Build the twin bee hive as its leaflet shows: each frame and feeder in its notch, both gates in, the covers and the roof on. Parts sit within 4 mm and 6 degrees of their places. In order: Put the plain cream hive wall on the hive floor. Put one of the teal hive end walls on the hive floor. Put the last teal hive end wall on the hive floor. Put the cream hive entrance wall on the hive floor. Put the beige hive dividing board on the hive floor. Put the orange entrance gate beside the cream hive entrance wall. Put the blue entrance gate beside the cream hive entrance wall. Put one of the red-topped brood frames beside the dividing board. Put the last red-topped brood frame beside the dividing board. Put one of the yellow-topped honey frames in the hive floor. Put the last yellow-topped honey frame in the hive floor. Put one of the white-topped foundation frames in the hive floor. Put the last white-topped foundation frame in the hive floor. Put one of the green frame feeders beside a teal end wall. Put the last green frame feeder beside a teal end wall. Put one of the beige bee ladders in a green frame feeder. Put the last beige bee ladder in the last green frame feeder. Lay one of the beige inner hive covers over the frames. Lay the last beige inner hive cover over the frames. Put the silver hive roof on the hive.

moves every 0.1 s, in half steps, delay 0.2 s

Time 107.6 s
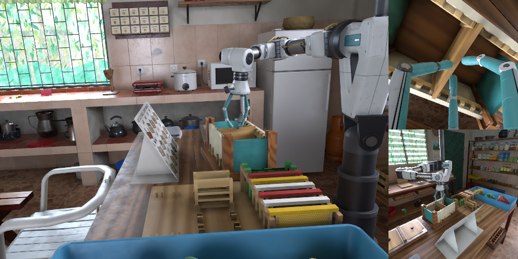C514 R538575557496600504481495598024t500492698i519513700m479513699e598497621

Rt500479501i511505499m489506500
Ri506502500m494503500
Ri500499500m499501500
Ri497498500m502499500
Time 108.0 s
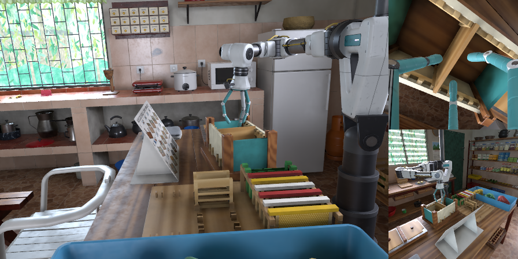C514 R538571557496600504481495598057t500469699i531519699m467519699e598495621

Rm503498500
Rm504498500
R502490498
R504476496
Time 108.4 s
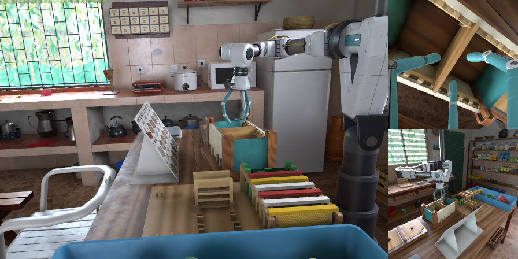C514 R538571557496600504481495598055t500467699i529517699m469518699e598495621

R504460496
R504446496
R504444496
R502450498
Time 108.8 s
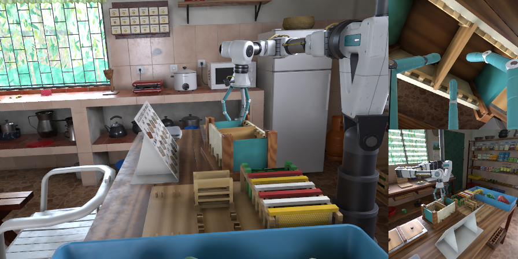C514 R538568557496600504481495598054t500467699i529517699m471517699e598495621

R502462496
hold
hold
hold
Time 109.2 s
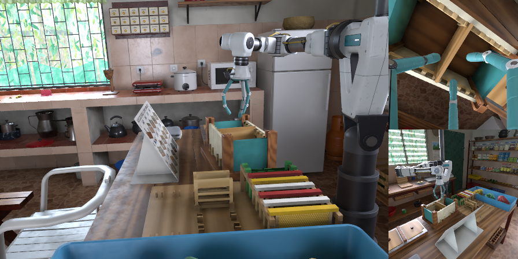C514 R538560557496600504481495598054t500467699i529517699m471517699e599493621

hold
hold
B499495504
B498486512
B496476521
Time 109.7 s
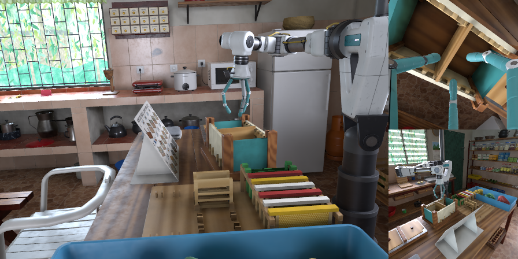C514 R538560557496600504481495598054t500467699i529517699m471517699e598492621

B494466528
B493457536
R502500506500500500500 B493449543
B492444548
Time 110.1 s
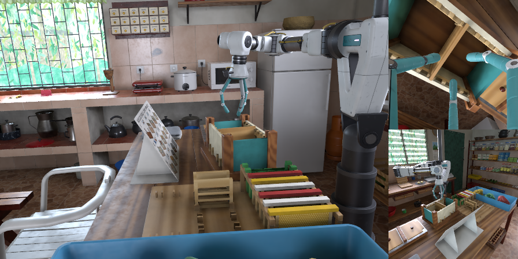C514 R536560561496600504475495597054t500467699i529517699m471517699e595493628

B491439552
B491436555
B492434557
B492435556
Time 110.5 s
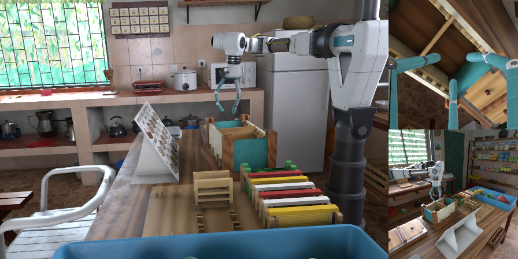C514 R531560571496600504461495592054t500467699i529517699m471517699e580493644

B492436555
R504496494 B492440552
B492444548
B493451542
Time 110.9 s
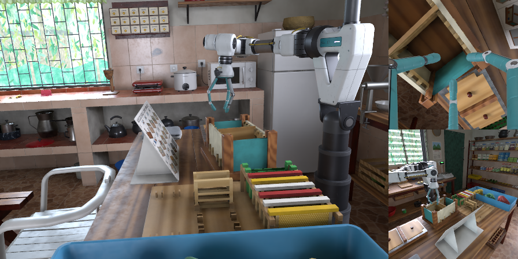C514 R523560581495600503447495585054t500467699i529517699m471517699e559493660

B494458536
B495467528
B496477520
B497487511
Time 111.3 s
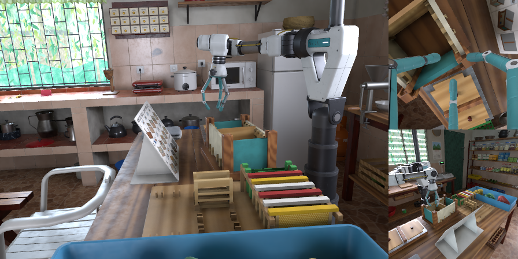C514 R516560587495600502438495578054t500467699i529517699m471517699e541492670

hold
hold
hold
hold
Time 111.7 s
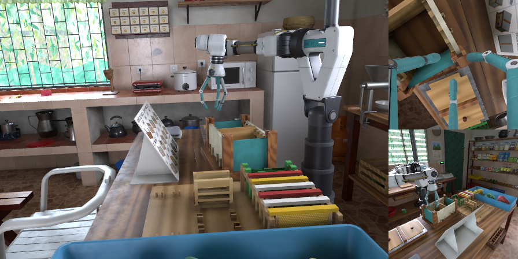C514 R515560588495600502435495576054t500467699i529517699m471517699e535492672

hold
hold
hold
R502498500
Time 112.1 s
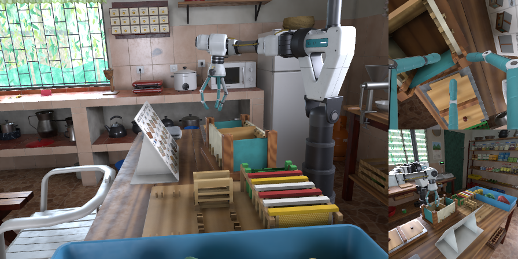C514 R515560588495600502435495576054t500467699i529517699m471517699e536492672

hold
hold
Rt500511501i512507500m491505500
Rt500520496
Rt500524493i509505500
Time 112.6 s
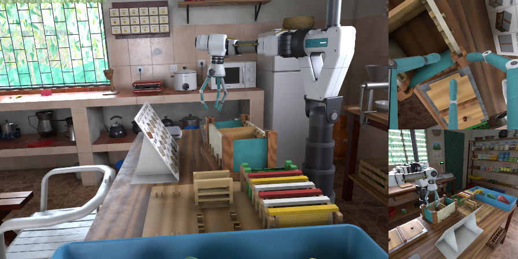C514 R515560588495600502436495576054t500468699i529517699m470517699e536492673

Rt500523492
Rt500522490
Rt500521489
Rt500520488
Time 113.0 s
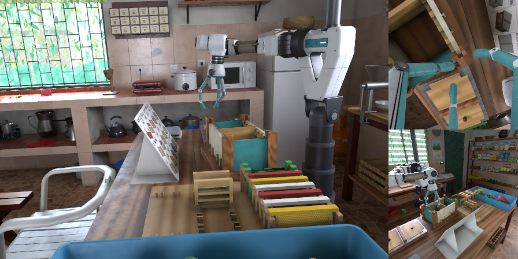C514 R515560588495600502436495576048t500500691i540523699m462522699e536492673

Rt500519487
Rt500518486
Rt500516487
Rt500513490
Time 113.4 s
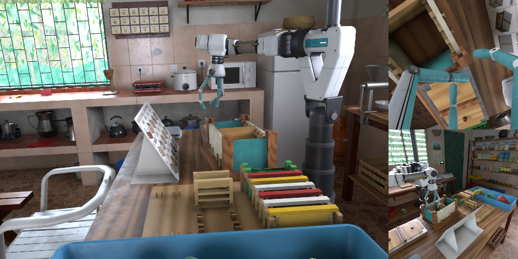C514 R515560588495600502435495576066t500528674i540523699m462522699e536492673

Rt500512491
Rt500511492
Rt500509493
R504494498
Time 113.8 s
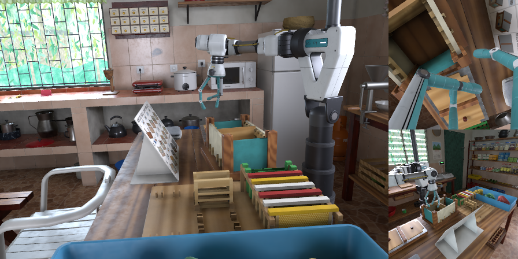C514 R515560588495600502435495576079t500546659i540523699m462522699e536492673

R506478496
R510458488
R525444467496504500500
R543444439494508500500
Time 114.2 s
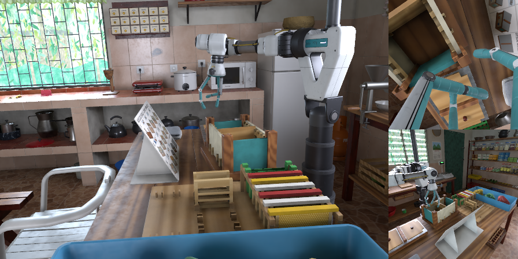C514 R515558588495600502436495576083t500553654i540523699m462522699e536492673

R562462413490512498500
R572484396488512498500
R579502386488514498500e446500421
R581510380486514500500e446498409
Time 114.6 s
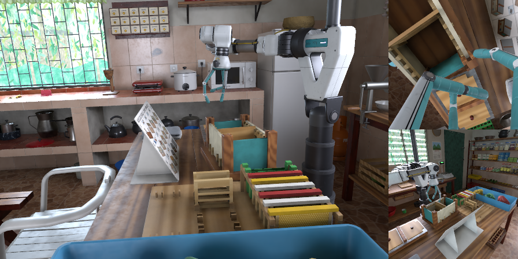C514 R521551579495600499439498579083t500553654i540523699m462522699e531490667

R585510378486514500500
R589510378486514500500
R591512380486514500500
R589514384486514500500e459506379
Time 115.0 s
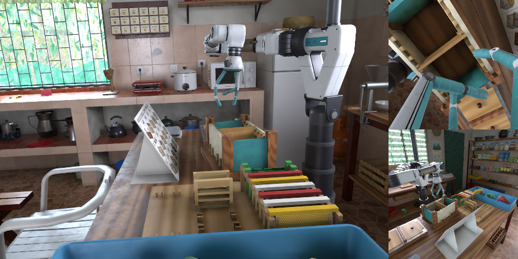C514 R533552560495600492445503583083t500553654i540523699m462522699e522490652

R587514386486512500500
R587512386486512500500
R587510386486512500500
R587512384486514500500
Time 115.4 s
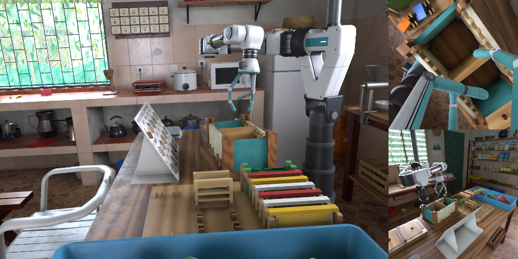C514 R547555541494599486451509587083t500553654i540523699m462522699e514491631

R587516384484514502500
R587522384486514502500
R584538390486512502500
R578558396488510502500
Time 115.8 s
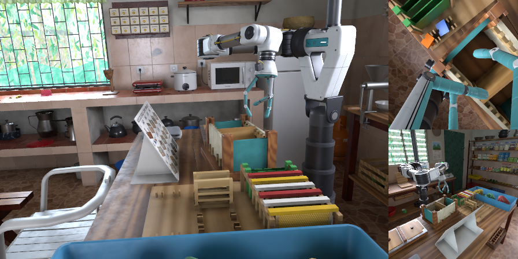C514 R560557523492598479458516589083t500553654i540523699m462522699e512492607

R566584411488508502500e524548399
R554606429490508502500
R537624453
R523632472
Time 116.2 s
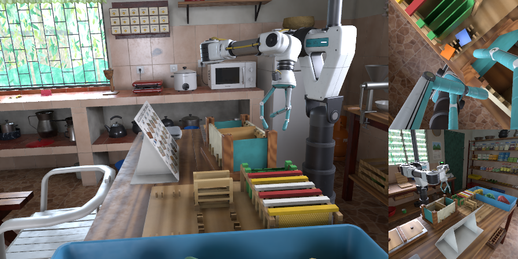C514 R571567506490596474463521590083t500553654i540523699m462522699e515497585

R512632486
R506624494
R504604498
R504578498
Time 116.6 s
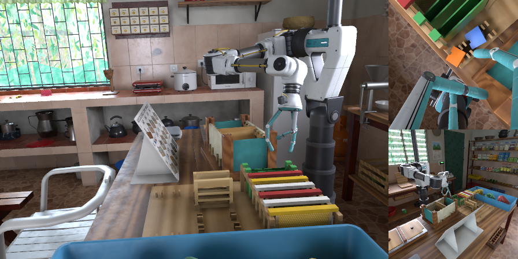C514 R574587502489596472465522591083t500553654i540523699m462522699e518508579

R504548498
hold
hold
hold
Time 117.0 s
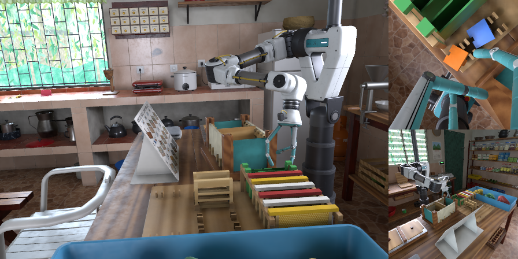C514 R575600501489595472464523591083t500553654i540523699m462522699e520517579

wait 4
R500498500
hold
hold
hold
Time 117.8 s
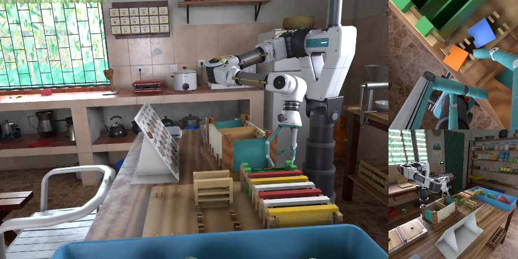C514 R575600501489595472464523591083t500553654i540523699m462522699e520518579

hold
R500512492500500502500
R498524486
R496538480
R494542478502498502500
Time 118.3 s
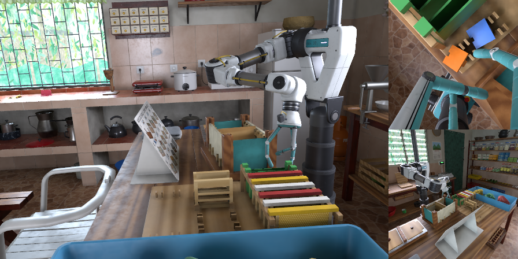C514 R574601501489595472464523591083t500553654i540523699m462522699e520518579

R494540482
R496534488
R498522492
hold
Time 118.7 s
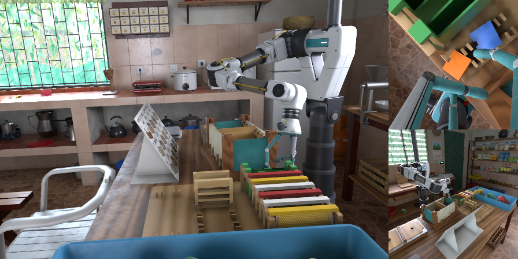C514 R573607498488595473464522591083t500553654i540523699m462522699e522521578

hold
hold
hold
R504500500
R506500500502502498500
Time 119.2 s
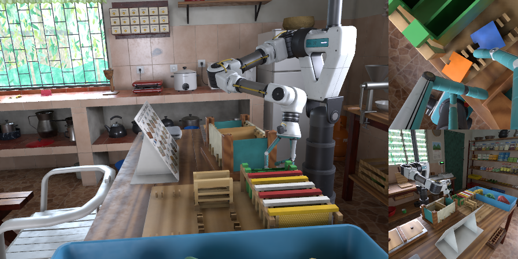C514 R573610497488595473463522590083t500553654i540523699m462522699e522522577

hold
hold
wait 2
Ri490494500m511494500
hold
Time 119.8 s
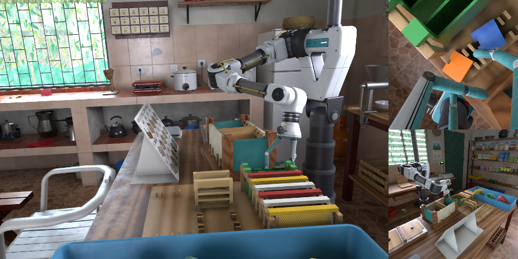C514 R573610498489596473464521591083t500553654i540523699m462522699e522522577

Ri493496500
hold
Rm501499500
hold
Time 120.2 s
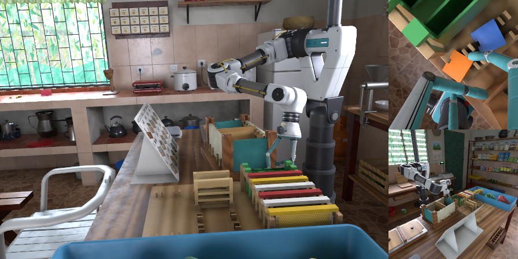C514 R573610498489596473464521591069t500553654i531518700m472516700e522522577

hold
hold
hold
Ri501501500m495503500
hold
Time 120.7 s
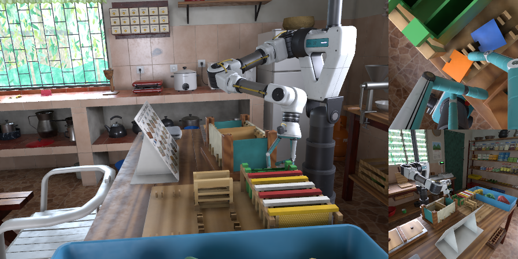C514 R573610498489596473464521591068t500553654i531518700m472516700e522522577

hold
Ri501500500
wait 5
R502500498502502498500
R500498498502504496500
R498498498504506492500
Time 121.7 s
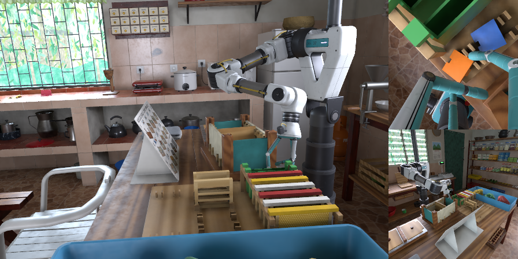C514 R573610498489596473464521591073t500553654i533519700m468519700e522522577

R496496498506508488500
R494498498508508486500
R494498496508508486500
R496498498506506488500
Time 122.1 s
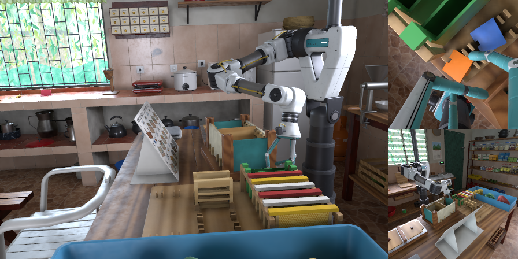C514 R573610497492597475467521592073t500553654i533519700m468519700e522523578

R496498498504506492500
hold
hold
hold
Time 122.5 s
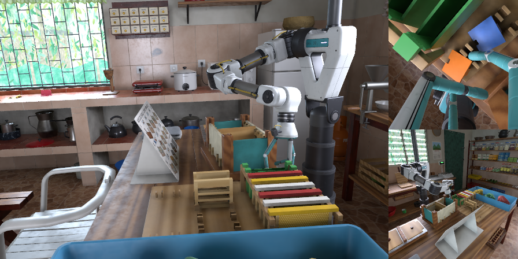C514 R572610497498598479472519594073t500553654i533519700m468519700e522523579

Ri492496500m507496500
hold
Rm506497500
Ri493496499m508497499
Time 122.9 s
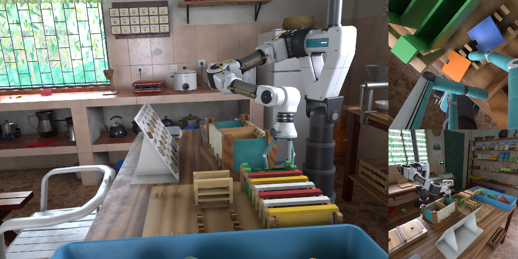C514 R572610497498598480473519595070t500553654i531518700m469518700e522524579

Ri489495498m512496498
Ri486494498m515495498
Ri483494497m518496497
Ri481494496m521497496
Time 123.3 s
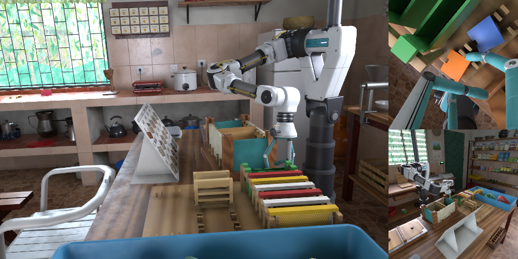C514 R572610498498598480473519595066t500553654i529515700m471515700e522524579

Ri478494495m523498495
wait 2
R502482498
R502462498
R498438496500498500500
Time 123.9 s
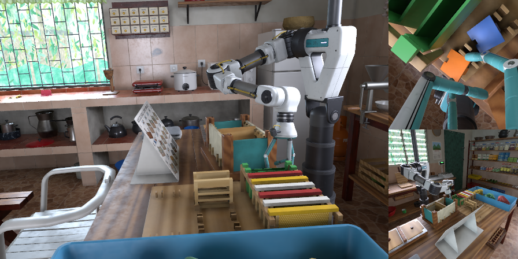C514 R572610498498598480473519595064t500553654i528515700m472514700e522523579

R490420498500494500500i499502499m503500499
R472404497500480500500i498503498m503500498
R452396499500466500500i496504497m504501497
R426400498500448498500i494502498m505501498
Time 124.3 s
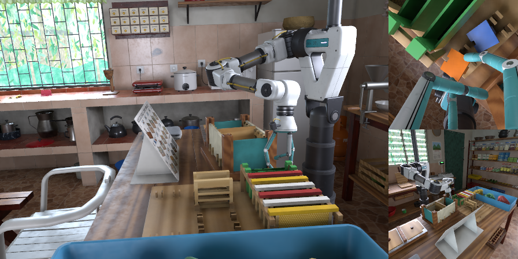C514 R571602497498598480473519594062t500553654i527514700m474514700e521520579

R408412498500436498500i492499498m506501499
R394422496498430498500i490494499m507501500
R388426492498428498500
R386428489498426498500
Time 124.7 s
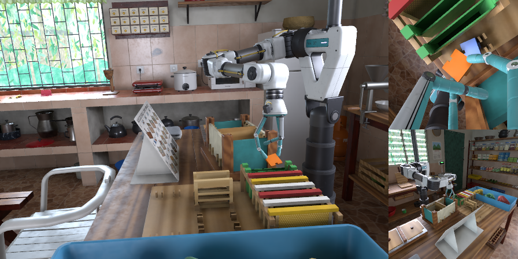C514 R562587497503598480452519586064t500553654i527518699m474515698e516509586

R388432488500424498500
R388446490500424498500
R390468492498426498500
R394510494498432498500
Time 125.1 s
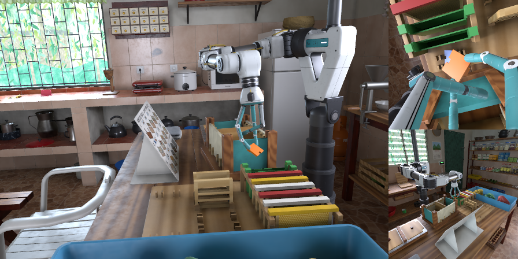C514 R544576496512598483423520560064t500553654i526514699m473516699e514503593

R406550496500440500500
R434578497500456500500
R462586497500472502500
R486578498
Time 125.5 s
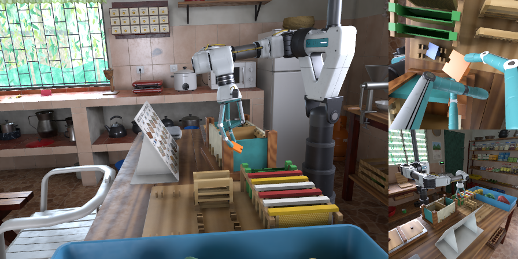C514 R528575495520597488406522528064t500553654i526514699m473516699e514504593

R496562498
R502550500
R504544500
R504542500
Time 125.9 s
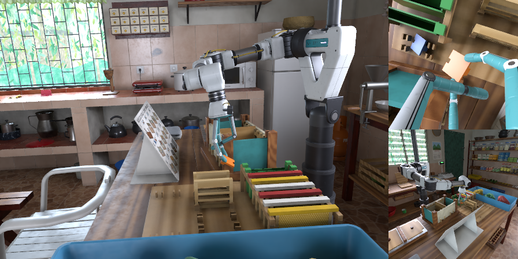C514 R523588495521597491404522516064t500553654i526514699m473516699e515510591

R504542500
R504540500
R504542500
R502540500
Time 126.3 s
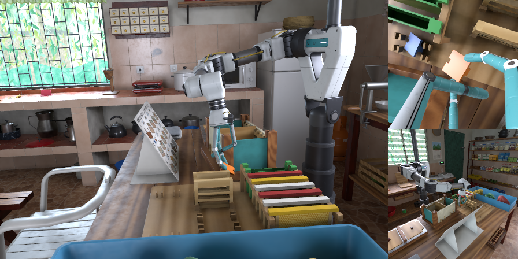C514 R523595495520597491404522516064t500553654i526514699m473516699e516514591

R502540500
R502540498
R502542498
R504540500
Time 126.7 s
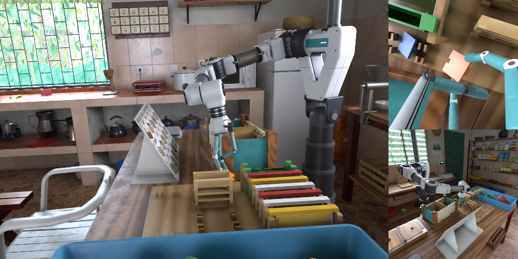C514 R523601495520597491404522516064t500553654i526514699m473517699e517517591

R504536500
R504526500
R502514500
Ri498501500m503497500
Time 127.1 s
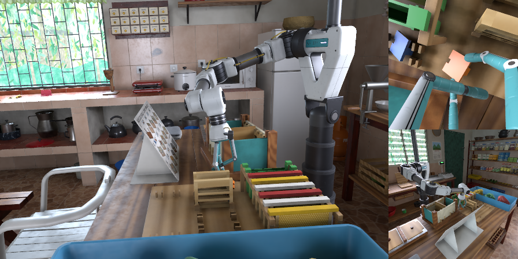C514 R523608495520597491404522516064t500553654i526514699m473517699e518520590

Ri498502501m506496500
Ri497503501m508495500
Ri494502500m509496499
Ri499500500m500501500
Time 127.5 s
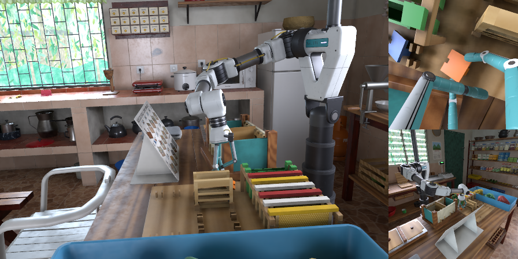C514 R523610495520598490404521516063t500553654i527515700m473514700e518521590

Ri501498499m496503500
Ri512504499m485509500
Ri511505500
hold
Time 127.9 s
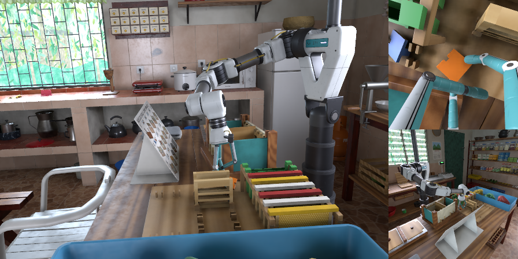C514 R523610495520597491404521516057t500553654i523516700m479512699e518521590

hold
Ri501500500
hold
hold
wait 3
